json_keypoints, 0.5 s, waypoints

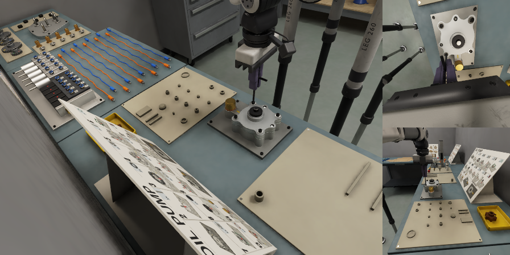R 544 117 124, -2 -2 -100, 96 27 -3, 4. Base. Camera 923 521 527, -28 -65 -71, -85 51 -13
{"arm": {"points": [546.6, 119.3, 243.7, 532.4, 113.6, 124.1, 555.8, 120.3, 123.4]}, "base": [0.0, 0.0, 0.000]}

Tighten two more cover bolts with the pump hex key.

{"arm": {"points": [544.9, 120.2, 247.2, 534.2, 113.4, 127.5, 552.7, 120.9, 127.1]}}
